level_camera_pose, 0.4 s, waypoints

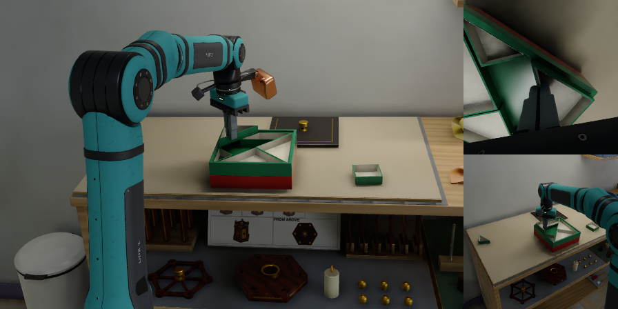R -42 657 1487, 0 100 0, -59 0 81, 2. Camera 1556, -3 43 90, 100 6 0
R489664622500600500441500581002

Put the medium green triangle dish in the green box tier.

R489666622500600500441500581000
